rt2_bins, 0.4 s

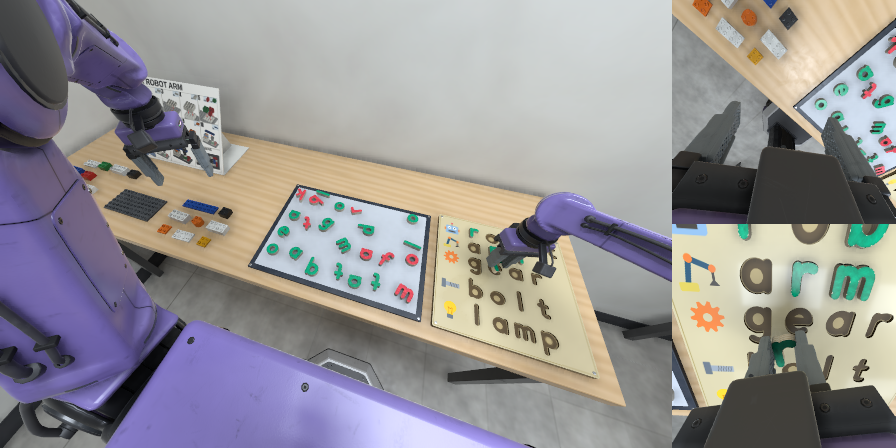R 514 -311 57, 0 1 -100, 23 -97 -1, 26. L 380 460 269, 0 0 -100, 56 -83 0, 94. Base. Camera 120 22 604, 56 18 -81, 31 -95 0

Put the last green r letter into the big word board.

0 136 62 121 128 127 97 192 128 128 128 128 128 128 0 128 128 128
